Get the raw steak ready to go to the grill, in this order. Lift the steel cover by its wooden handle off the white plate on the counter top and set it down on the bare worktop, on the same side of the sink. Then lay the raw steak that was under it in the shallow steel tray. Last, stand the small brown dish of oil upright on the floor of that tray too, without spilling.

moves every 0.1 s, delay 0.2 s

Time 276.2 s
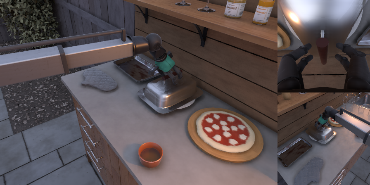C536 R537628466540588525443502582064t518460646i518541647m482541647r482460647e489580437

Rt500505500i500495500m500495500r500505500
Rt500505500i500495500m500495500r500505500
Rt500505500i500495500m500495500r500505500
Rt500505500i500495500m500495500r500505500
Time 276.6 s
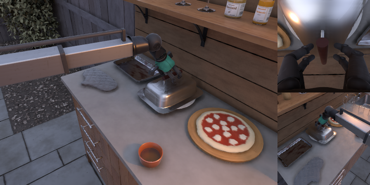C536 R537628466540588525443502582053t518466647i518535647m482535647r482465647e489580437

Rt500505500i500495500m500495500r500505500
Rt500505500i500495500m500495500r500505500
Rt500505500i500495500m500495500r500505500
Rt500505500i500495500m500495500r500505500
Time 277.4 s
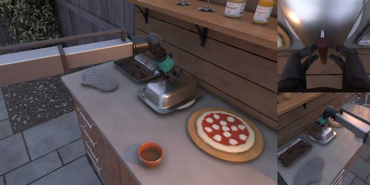C536 R537628466540588525443502582027t518479647i518523647m482523647r482477647e489580437

Rt500505500i500495500m500495500r500505500
Rt500505500i500495500m500495500r500505500
Rt500505500i500495500m500495500r500500499
Ri500495500m500499500
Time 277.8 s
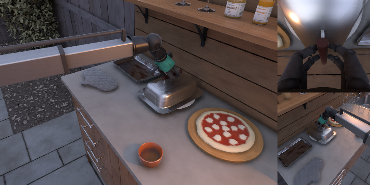C536 R537628466540588525443502582015t518486647i518517647m482518647r482482647e489580437

Rt500501500i500499500m500497499r500503499
Rt500507496i500488495m500486494r500516495
Rt500516491i500476487m500472486r500529487
Rt500524486i500466478m500461476r500540477
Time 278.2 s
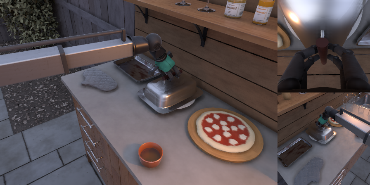C536 R537629466540588525443502582007t518490646i518513647m482516647r482481647e489580437

R500499500t500522487m500459474r500540476
Rr500539476
Rr500538477
Rt500520487i500474482m500461476r500537478
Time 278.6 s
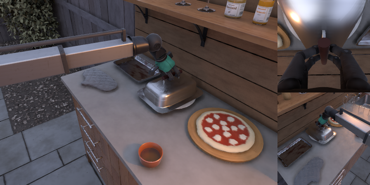C536 R537629466540588525443502582000t518495644i518504643m482516646r482485646e489580437

Rt500519488i500474483m500461477r500536479
Ri500475483m500462477
R499496499e499497500
R499489499m500461477e499490500
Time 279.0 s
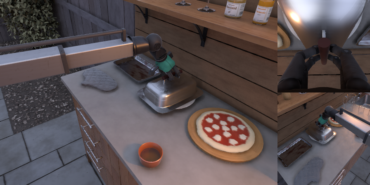C536 R537629466540588525443502582000t518495644i518504643m482516646r482485646e489580437

R499481500e499483500
R499476500e499479499
R499475499e498478499
R499480499e499482499
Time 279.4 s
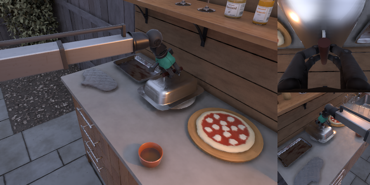C536 R537624466540588525443502582000t518495644i518504643m482516647r482485646e489575437

R499488500e500490500
Re500498500
R500500500
hold
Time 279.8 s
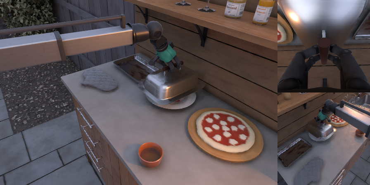C536 R537616466540588525443502582000t518495644i518504643m482516647r482485646e489567437

hold
R499499499
R495499497500503500500
R490499494500507500500
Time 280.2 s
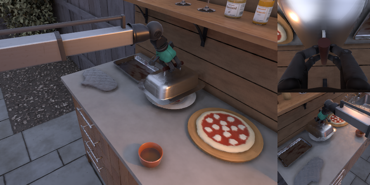C536 R537616466540588525443502582000t518495644i518504643m482516647r482485646e489567437

R483499491500512500500r500535480
R477499488500516500500
R474499486500519500500
R473499486500519500500
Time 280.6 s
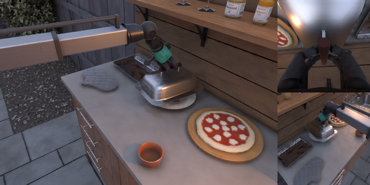C536 R534616464542588521452502588000t518495644i518504643m482516647r482485646e484567437

R474500486500519500500
R475500486500519500500
R475499486500519500500
R474499486500519500500t500519489
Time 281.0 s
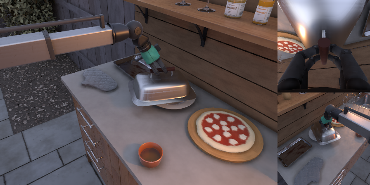C536 R521616457546588506483502599000t518495644i518504643m482516647r482485646e470567438

R474500486499519500500
R475500486499519500500i500475484
R475500487500519500500m500462477
R475500486500519500500t500518489
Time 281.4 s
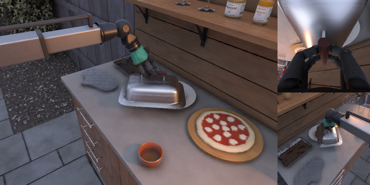C536 R512616451546588494508502600000t519495644i518504643m482516647r482485646e458567440

R475499486500519500500
R475500486500519500500
R475500486500519500500
R476499486499519500500
